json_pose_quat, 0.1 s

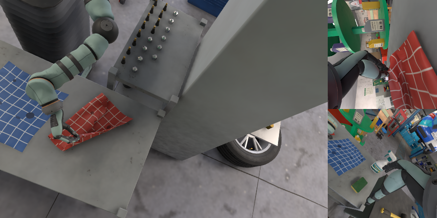R 404 23 1200, 0 0 -100, 100 0 0, 81, tips 13 -10 103, 18 89 104, 3 90 105. L 626 508 939, -6 76 -65, -95 -24 -19, 0, tips 11 -33 105, 19 -42 106, 3 -42 106. Camera 775 655 1765, -43 12 -90, -33 90 27
{"right": {"position": [0.404, 0.023, 1.200], "rotation": [0.001, -0.707, -0.707, 0.002], "gripper": 0.081, "thumb": [0.013, -0.010, 0.103], "index": [0.018, 0.089, 0.104], "middle": [0.003, 0.090, 0.105]}, "left": {"position": [0.626, 0.508, 0.939], "rotation": [0.320, -0.739, 0.527, 0.271], "gripper": 0.000, "thumb": [0.011, -0.033, 0.105], "index": [0.019, -0.042, 0.106], "middle": [0.003, -0.042, 0.106]}}

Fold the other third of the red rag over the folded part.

{"left": {"position": [0.627, 0.493, 0.923], "rotation": [0.334, -0.733, 0.522, 0.282], "thumb": [0.013, -0.042, 0.102], "index": [0.018, -0.036, 0.104], "middle": [0.004, -0.037, 0.104]}}
